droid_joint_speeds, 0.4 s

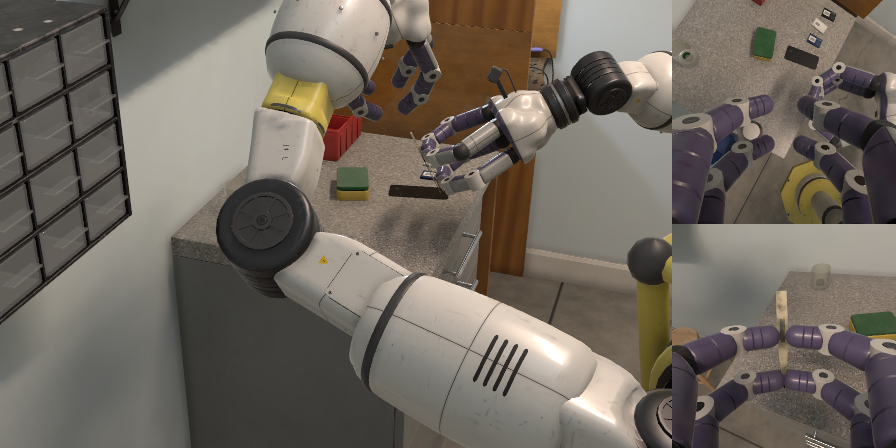R joints 87 49 -72 119 -109 46 -57, 763 -69 140, 55 69 -47, 74 -66 -12, 5, tips 29 -16 211, 29 15 211, -29 11 210, -29 -11 209. L joints 103 18 -56 81 -91 101 -57, 774 32 310, 28 -37 -88, -56 -81 17, 28, tips 29 28 235, 29 -25 235, -29 -25 235, -29 25 235. Torso joints 380. Camera -299 1109 885, 65 -59 -48, -67 -74 0

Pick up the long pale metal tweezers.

[-0.17, 0.10, 0.01, -0.04, 0.18, -0.50, -0.63, 1.00, 0.000, 0.000, 0.000, 0.000, 0.000, 0.000, 0.000, 0.000, 0.000, 0.000, 0.000, 0.000, -0.01, -0.22, -0.06, -0.31, 0.02, -0.04, 0.07, 0.88, 0.000, -0.007, -0.001, 0.000, -0.008, 0.002, 0.000, -0.008, 0.002, 0.000, 0.008, 0.001, 0.000]
